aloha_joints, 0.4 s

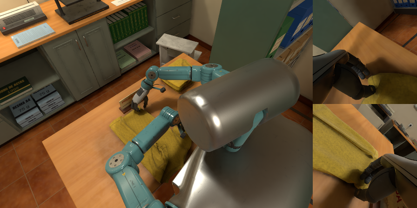R joints 67 34 -67 69 92 -59 -50, 574 -161 22, 0 0 -100, 31 95 0, 25, tips 15 27 125, 21 66 125, 4 67 125. L joints 69 -7 -93 85 66 -52 -8, 302 -207 22, 0 0 -100, 18 98 0, 27, tips 15 -26 124, 21 -68 125, 4 -68 125. Torso joints 283. Base. Camera 76 246 880, 41 -44 -80, -77 -63 -5
[1.202, -0.131, -1.616, 1.488, 1.150, -0.913, -0.144, 0.28, 0.015, -0.026, 0.124, 0.021, -0.068, 0.125, 0.004, -0.068, 0.125, 1.178, 0.586, -1.171, 1.197, 1.614, -1.023, -0.877, 0.26, 0.015, 0.027, 0.125, 0.021, 0.066, 0.125, 0.004, 0.067, 0.125, 0.283, 0.000, 0.000, 0.000]

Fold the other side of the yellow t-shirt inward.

[1.199, -0.131, -1.619, 1.484, 1.147, -0.908, -0.148, 0.28, 0.015, -0.026, 0.124, 0.021, -0.068, 0.125, 0.004, -0.068, 0.125, 1.174, 0.585, -1.172, 1.198, 1.611, -1.018, -0.878, 0.26, 0.015, 0.026, 0.125, 0.021, 0.066, 0.125, 0.004, 0.067, 0.125, 0.283, 0.000, 0.000, 0.000]
